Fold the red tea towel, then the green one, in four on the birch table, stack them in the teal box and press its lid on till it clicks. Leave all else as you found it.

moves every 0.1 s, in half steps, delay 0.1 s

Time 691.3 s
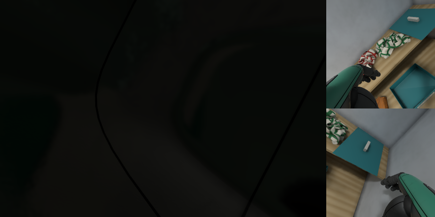C530 R636563304500600500580500559096t515488623i521606624m504606625r487607622l472604602e595581243 L556555383500600500420501440096t515512623i521394624m504394625r487393622l472396602e469558362

hold
B501503501
B505510504
B510520508
B515530512
B519540516
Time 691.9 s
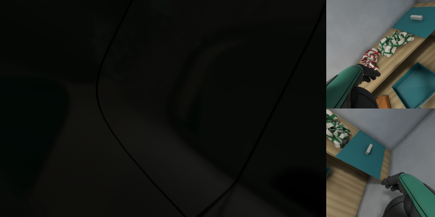C530 R634562313500600501579500561096t515488623i521606624m504606625r487607622l472604602e593581254 L552554391500600501421501438096t515512623i521394624m504394625r487393622l472396602e465558370

L496506516 B522547519
R496500510 B525553521
B527557523
B528560524
B528560524
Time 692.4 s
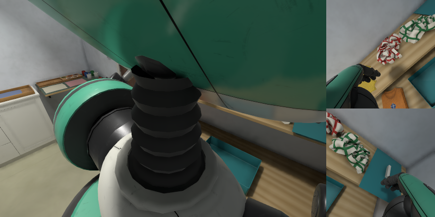C530 R620563356500600500574500567096t515488623i521606624m504606625r487607622l472604602e585581292 L532554426500600501426501432096t515512623i521394624m504394625r487393622l472396602e448558397

B528559524
B526555523
B524550520
B521543517
B517535514
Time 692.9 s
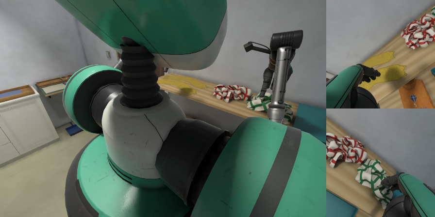C530 R604563396500600499568500573096t515488623i521606624m504606625r487607622l472604602e574581328 L511555460501600500432500427096t515512623i521394624m504394625r487393622l472396602e429558422

B512526511
B507516507
hold
hold
hold
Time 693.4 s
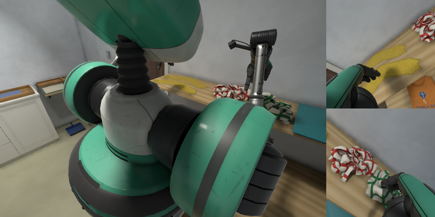C530 R599562406500600500567500574096t515488623i521606624m504606625r487607622l472604602e571581338 L504555467501600500434501425096t515512623i521394624m504394625r487393622l472396602e424558428

hold
hold
hold
hold
hold
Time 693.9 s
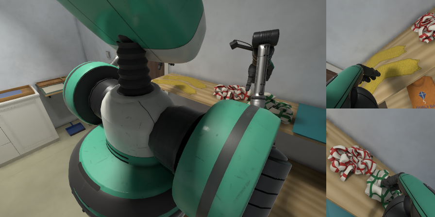C530 R599563406500600500567500574096t515488623i521606624m504606625r487607622l472604602e571581338 L504555467500600500434501425096t515512623i521394624m504394625r487393622l472396602e424558428

hold
hold
R500498490502498500500e536496472 L512496494500504500500t500497501i500503501m500504500r500504500l500503502
R498504476500498500500e569492441 L528494490500510500500t500491501i500509501m500509500r500510500l500507504
R503514454498496500500e567500429 L550490479500518500500t500488501i500511501m500512500r500512500l500509504
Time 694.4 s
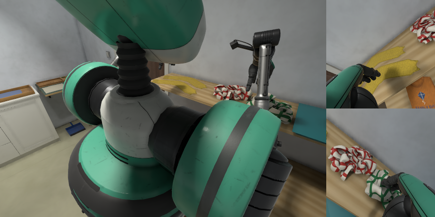C530 R599563403501600500566500575096t515488623i521606624m504606625r487607622l472604602e578580332 L507554465500600501431501428095t515509624i521399625m504398625r488398622l472399604e426558429

R503518434500494502500e551512427 L572484467500524498500t500488500i500512500m500512500r500512500l501509504
R501520416500492502500e545520415 L591480459500530498500t500489500i500511500m500512500r500512500l501508503
R501522404500490502500e545518401 L603480453502534498500t500488500i500511500m500512500r500512500l500509502
R501522402500490502500e545510387 L607478451502536498500t500486500i500511500m500512500r500512500l500513501
R499524402498490502500e542500375 L607478451500536498500t500488500i500511500m500512500r500512500l500514500
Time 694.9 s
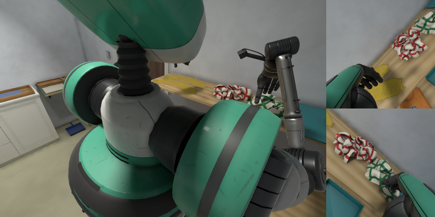C530 R600568381500600501561499579096t515488623i521606624m504606625r487607622l472604602e591584307 L532549455501600501414502450057t515489624i521417626m504417625r488417622l472415609e447557432

R499522400498490502500e534488364 L607476453500538496500t500501500i500501500m500501500r500505500l500505500
R499522400498488502500e524476352 L609478453500538496500t500493499i500504499m500502499r500505500l500504500
R499522400498490502500e512462340 L607478453502536496500t499500500i500503500m500503500r500502500
R499522402500490502500e492458340 L605478453502536496500t500496500i500505500
R499520408500490502500e474462356 L599478457500534496500i500501500m500500501r500501500
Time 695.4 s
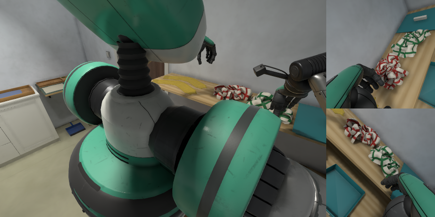C530 R600574355500600501553499585096t515488623i521606624m504606625r487607622l472604602e595577267 L561543442503600500402503483043t515483624i521425625m504425625r488425622l472424609e472550428

R497518418498492502500 L591480461500530496500t501485498i500506499m500502499
R495516426498492500500 L582482467502528496500t500498500i500501500m500502500
R497516430500492500500 L578484469502526496500t500494499i500504500m500504499
R499514440500494502500 L566488475500522496500t500506501i500498501m500501501
R501510454498496502500 L546490483500516498500i500499500
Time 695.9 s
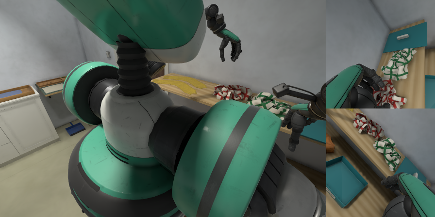C530 R599578336500600501547499588096t515488623i521606624m504606625r487607622l472604602e582584249 L583539432504600499400504509032t515476624i521429625m504428625r488426622l472424609e491539417

R500506474 L526494490500508498500m500499500
R500502490
L500498502
hold
L500500502
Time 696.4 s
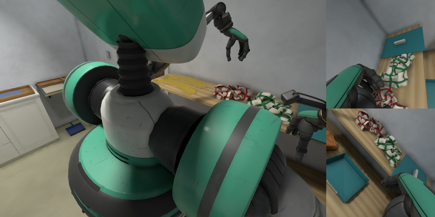C530 R599579332500600500546500589096t515488623i521606624m504606625r487607622l472604602e580587248 L586538431505600499401505512038t515480625i521427625m504427625r488426622l472424609e494537414

hold
R500502498 L500502500
R500512498e500514502 L500510500e504514498
R498524500e502528504 L500524500e508530496
R498536502e504540504 L500538500e510548496
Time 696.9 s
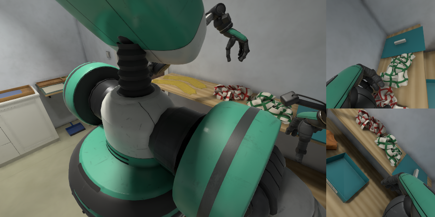C530 R599582332499600500546500589096t515488623i521606624m504606625r487607622l472604602e579590248 L586541431505600499401505512038t515480625i521427625m504427625r488426622l472424609e495540414

R502544502e502546504 L500544500e508554498
R502554500e496554504 L500554500e508562500
R500554500e494556504 L500556500e508564502
R500542500e500548504 L500544500e508552500
R500538500e504542504 L500538500e506544500
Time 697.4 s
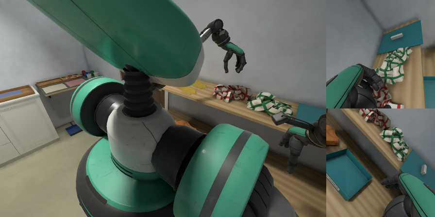C530 R599596333499600500546500589096t515488623i521606624m504606625r487607622l472604602e579604249 L586555431505600499401505512038t515480625i521427625m504427625r488426622l472424609e496556414

R500542500e502546504 L500542500e506548502
R500542500e504546504 L500542500e506548502
R500542500e504546504 L500542500e506550504
R500546500e502550506 L500544500e508554504
R500544500e504548506 L500544500e508552504
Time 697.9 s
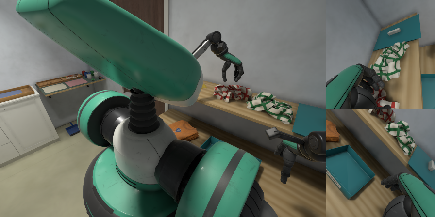C530 R599608333499600500546500589096t515488623i521606624m504606625r487607622l472604602e579617250 L587567431505600499401505512038t515480625i521427625m504427625r488426622l472424609e498571416

R500542500e504548506 L498544500e508552504
R498542500e502548506 L498542500e508554506
R498542500e502548508 L500542500e508552506
R500538500e506548510 L500538500e510548504
R502530500e514542514 L498528498e512542504
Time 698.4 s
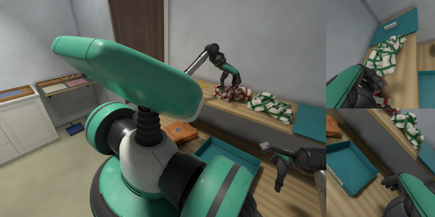C530 R599619333500600500546500589096t515488623i521606624m504606625r487607622l472604602e580630252 L587578432505600499401505512038t515480625i521427625m504427625r488426622l472424609e500585417

R502518500498498500500e514528510 L498516496e510528502
Re508510504 L498504498e506512500
Le500500500
R498502498
L498502500
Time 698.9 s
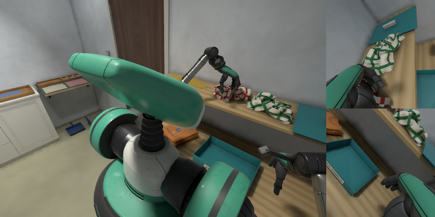C530 R599621332500600499545501589096t515488623i521606624m504606625r487607622l472604602e582634254 L586579431505600499401505512038t515480625i521427625m504427625r488426622l472424609e501589418

hold
L502504502
L504510504
L508516508
L514526516500502500500e496498504
